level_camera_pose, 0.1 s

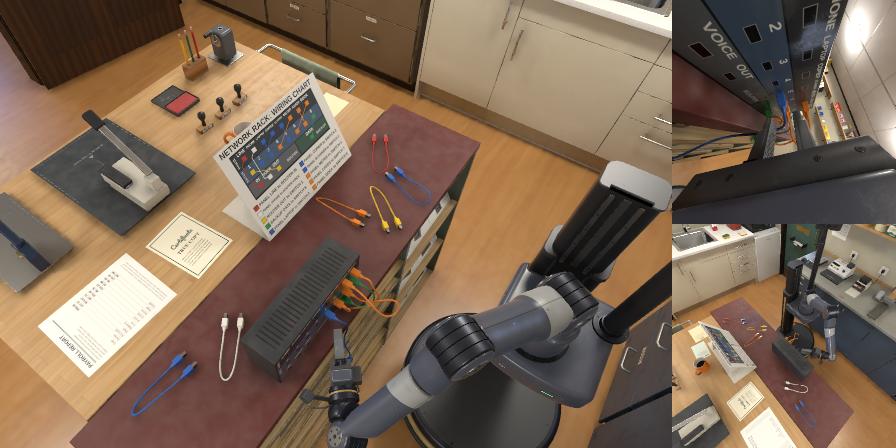R 10 1059 416, -8 -1 100, -4 -100 -1, 27. Base. Camera 2005, 0 82 58, 100 0 0
R503765354492499600496400499027 B500500500

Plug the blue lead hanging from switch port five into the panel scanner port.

R506765352484497599487401495031
